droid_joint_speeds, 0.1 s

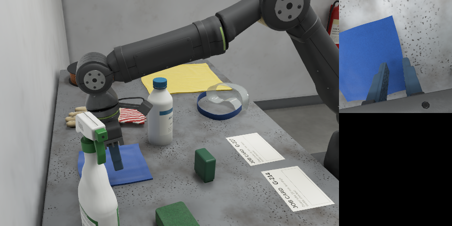R joints 3 50 55 -1 83 -5, 668 -35 63, -14 -1 -99, -4 100 0, 25. Camera 708 641 528, -21 -87 -45, -97 24 1

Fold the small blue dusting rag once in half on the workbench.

[0.00, 0.09, 0.08, 0.00, -0.17, 0.00, 0.77]
